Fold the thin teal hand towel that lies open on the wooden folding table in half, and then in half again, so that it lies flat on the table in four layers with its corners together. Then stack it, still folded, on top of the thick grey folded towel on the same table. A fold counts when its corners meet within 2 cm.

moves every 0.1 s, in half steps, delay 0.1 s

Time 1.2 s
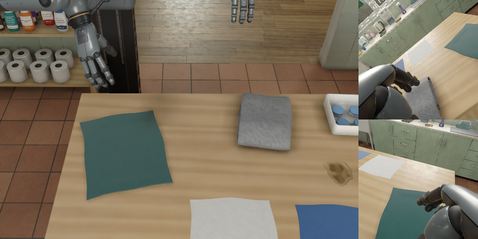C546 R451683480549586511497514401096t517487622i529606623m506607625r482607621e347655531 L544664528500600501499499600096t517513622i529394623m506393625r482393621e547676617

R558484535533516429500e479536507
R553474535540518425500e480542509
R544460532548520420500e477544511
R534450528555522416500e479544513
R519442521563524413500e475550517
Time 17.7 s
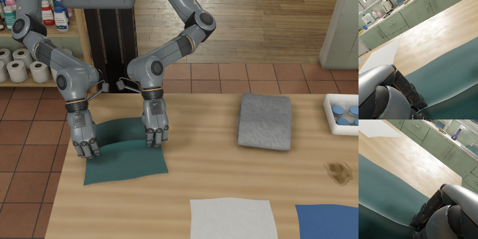C546 R437732441511599498516497401000t517533624i524550625m506549623r487548621e372692537 L477732451492599494468503595003t517469624i524449625m506448625r487452621e517697556

Lt505463483i498521490m500510495
R499512496t504534484i498480490m500492496
L504514499m500510495
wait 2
R499508499 L504510499t505463484m500511495
R499500499e499490501 L504500499e500490503
R499486496e501476501 L503486497e500476503
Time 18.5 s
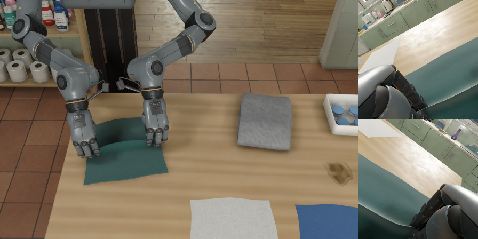C546 R437732441511599499516497401000t517534624i524550625m506549624r487548621e372692537 L477732451491599494468503595002t517468624i524450625m506449625r487452621e517698556

R499466499e500464500 L503468500t505462483e501464501
R500450503e499458499 L501450501i498521490e503458500
R500446503m500492496e499456499 L501446501m500511494e501456499
R499456501e500458500 L500454500e500458500
R499460499e500458500 L500460500e500458500
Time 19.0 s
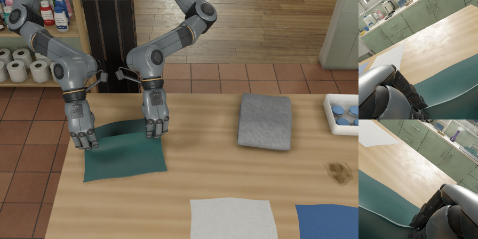C546 R437721441510599499516497401000t517534624i524550625m506549624r487548621e372682537 L478721451492600494467503595002t517468624i524450625m506449625r487452621e518688556

R499462499t504534484e500458500 L500462500e500458500
R500456500e501458499 L500458500e500458500
R499456501e501458499 L500456500e500460500
R500460500e500458500 L500458500e500460500
R500462500e500460500 L500462500e500460500
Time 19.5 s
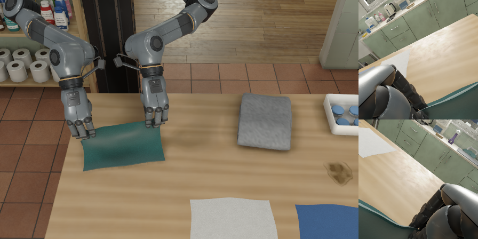C546 R437710440510599499516497401000t517534624i524550625m506549624r487548621e372671537 L478710451492599494468503595002t516468624i524450625m506449625r487452621e517676556

R500462500e500460500 L500462500e501460501
R500460500e500460500 L500458500e501460501
R499462501e501462501 L500462503e500462500
R499468501e501462501 L500468500e500462503
R500482500e501472501 L500482500e499472501
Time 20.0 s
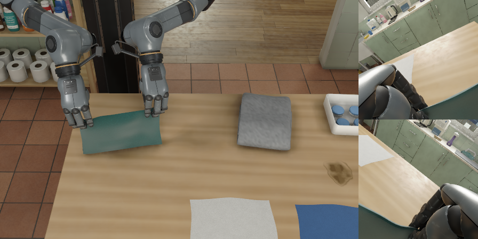C546 R437699440510599499516497401000t517534624i524550625m506549624r487548621e372660537 L478699451492600495467502595002t516468624i524450625m506449625r487452621e518665556

R500494500
hold
hold
hold
hold
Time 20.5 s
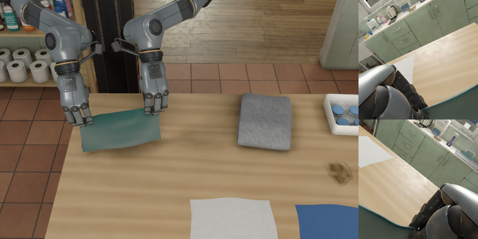C546 R437698440510599499516497401000t517534624i524550625m506549624r487548621e372656537 L478698451492600495467502595002t516468624i524450625m506449625r487452621e517662556

hold
hold
hold
hold
hold
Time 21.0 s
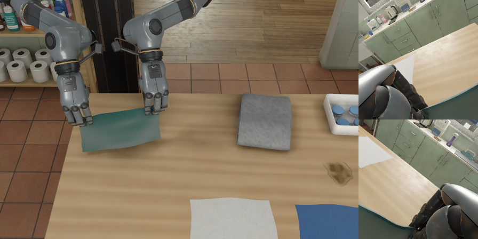C546 R437698440510599499516497401000t517534624i524550625m506549624r487548621e372656537 L478698451492600495467502595002t516468624i524450625m506449625r487452621e517662556

hold
hold
hold
hold
hold
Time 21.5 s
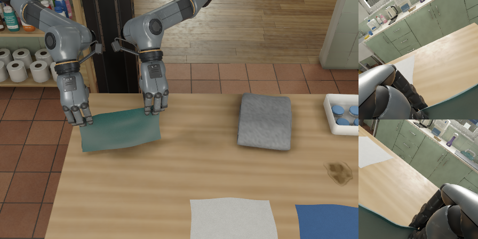C546 R437698440510599499516497401000t517534624i524550625m506549624r487548621e372656537 L478698451492600495467502595002t516468624i524450625m506449625r487452621e517662556

hold
hold
R506494511499494499500 L504494510497510500500
R513490524496486499500 L510490518494520500500
R517488534493482499500 L516488527493528499500
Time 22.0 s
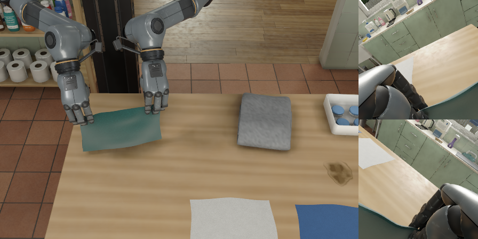C546 R438697442511599498519496402000t517534624i524550625m506549624r487548621e371657537 L478697452492599494472504596002t517468624i524450625m506449625r487452621e519662557

R519486538494478497500 L517486531492532500500
R520486539493476496500 L517484531493534501500
R520488537493476496500 L519486530493534501500
R521490535493476496500 L517488528492534503500
R523492537493476496500m500492496 L516492530492534503500
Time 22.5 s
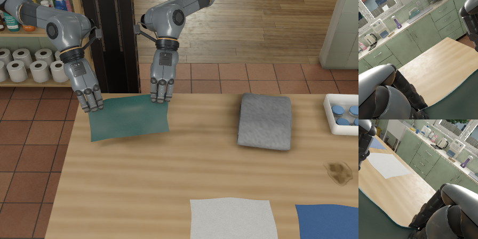C546 R443694452515599494539488409000t517534624i524550625m506548624r487548621e364662540 L483694460489599489502511599002t517467624i524450625m506449625r487452621e530659568

R526494539493474496500 L514494531492534503500
R526498539493474493500 L513496530490534504500e533466535
R526498537493476493500 L513498530490536504500
R524500535493476493500 L514500528492534503500
R526498537493476493500 L512498528492534506500
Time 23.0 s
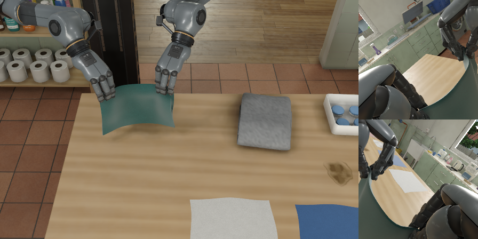C546 R450692462522597491558479422000t517534624i524550625m506548624r487548621e358666543 L487693468482597485534521592001t518467624i524449625m506449625r487452621e539651579

R526498537494476492500 L512498528493534507500
R529498537494476492500 L512498528493534507500
R530500535494476492500 L509498528493534507500
R530500535494476492500 L509498528493534507500
R529500534494476492500 L509500528493534507500
